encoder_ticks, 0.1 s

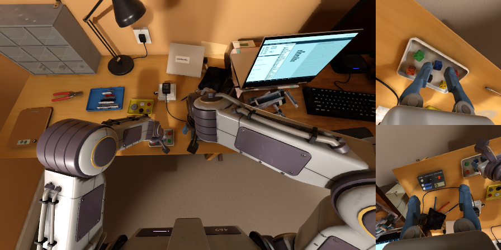R joints 147 -1 47 98 38 -51 11, 366 -38 875, 0 0 -100, 0 100 0, 72. L joints 125 -9 11 102 3 -22 31, 388 133 669, 0 -1 -100, -33 95 -1, 23. Torso joints 455. Base. Camera 216 -1 1312, 36 -1 -93, -2 -100 0
3723,2038,2583,3165,2481,1467,2172,72,3465,1942,2170,3211,2088,1799,2406,23,455,0,0,2048

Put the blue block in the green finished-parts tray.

3723,2038,2583,3165,2481,1467,2172,72,3448,1943,2168,3201,2090,1805,2413,23,455,0,0,2048
